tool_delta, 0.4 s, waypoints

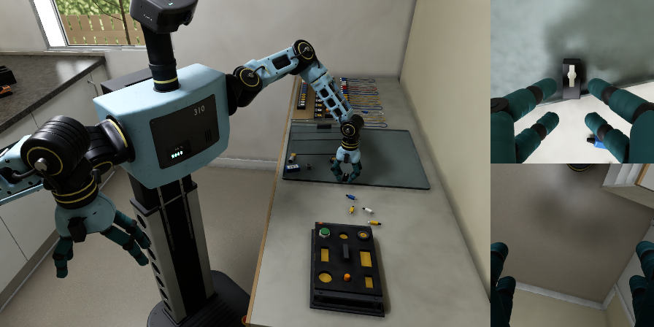R -265 461 397, 0 100 0, 99 0 15, 112, tips 19 -66 131, 19 66 131, -19 66 131, -19 -66 131. L 345 842 1081, 0 100 0, 91 0 -42, 27, tips 19 21 131, 19 -21 131, -19 -21 131, -19 21 131. Base. Camera 881, -3 58 82, 100 5 0

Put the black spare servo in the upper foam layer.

R500500500500500500500t500500500i500500500m500500500r500500500 L500500511500500500501t500500500i500500500m500500500r500499500 B500500500
